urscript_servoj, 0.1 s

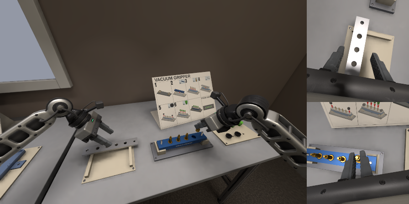R joints 22 52 -9 126 -120 86 12, 451 -253 111, 55 27 -79, 44 -90 0, 11. L joints 50 46 -43 104 -93 84 -38, 455 145 81, 7 -54 -84, -99 -13 0, 59. Torso joints 395. Base. Camera 130 -10 434, 86 -10 -50, -11 -99 0
servoj([0.3919, 0.9120, -0.1632, 2.2051, -2.0940, 1.5053, 0.2169]) # right
rq_move(230) # right
servoj([0.8771, 0.8090, -0.7497, 1.8153, -1.6145, 1.4671, -0.6552]) # left
rq_move(118) # left
set_torso([0.395])
set_base([0.000, 0.000, 0.0000])

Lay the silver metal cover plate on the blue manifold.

servoj([0.3400, 0.8946, -0.1929, 2.2255, -2.1402, 1.4612, 0.2101]) # right
rq_move(255) # right
